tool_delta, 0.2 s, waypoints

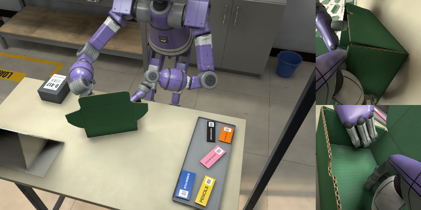R -281 1099 900, 0 100 -1, 85 0 -53, 43, tips 16 17 124, 21 75 126, 4 76 125, -12 76 122. L -132 1089 905, 11 76 -64, 97 6 23, 6, tips 15 -37 123, 21 -57 124, 4 -59 124, -12 -61 121. Base. Camera 1916, -1 74 67, 100 2 0

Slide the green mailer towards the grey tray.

R500500503501500500501t499501500i500502500m500500501r500500500 L500501503500499500494t501487495i499506498m500503499r500502499 B547527500
